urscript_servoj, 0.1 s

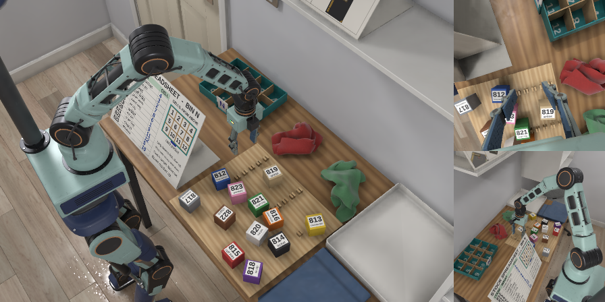R joints 40 39 25 107 -19 39 -98, 479 -153 933, 1 6 -100, 100 5 1, 66. Torso joints 430. Base. Camera -92 -991 2251, 31 51 -80, 83 -56 -4
servoj([0.6997, 0.6863, 0.4300, 1.8624, -0.3306, 0.6824, -1.7115])
rq_move(134)
set_torso([0.430])
set_base([0.000, 0.000, 0.0000])

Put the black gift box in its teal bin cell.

servoj([0.7987, 0.6977, 0.4279, 1.8352, -0.3278, 0.7078, -1.8008])
